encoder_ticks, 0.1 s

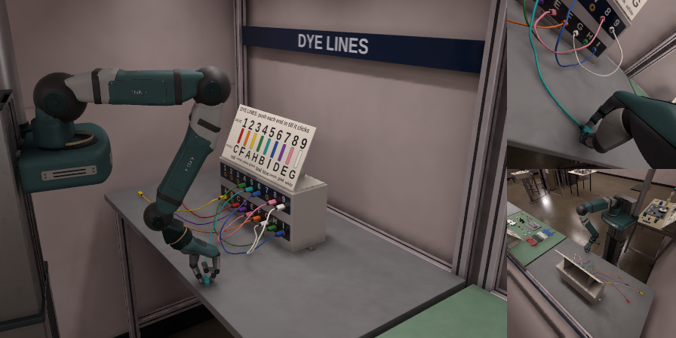R joints 12 82 129 -68 -5, 364 -50 15, 0 -5 -100, 99 -14 1, 2, tips 15 35 124, 16 60 125, 6 44 69. Torso joints 904. Base. Camera 89 -1151 737, 34 88 -34, 93 -36 -1
2181,2979,3510,1277,1996,2,15,35,124,16,60,125,6,44,69,904,0,0,2048

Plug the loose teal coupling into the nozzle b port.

2170,2985,3511,1254,1843,1,15,39,123,16,55,124,6,44,68,904,0,0,2048
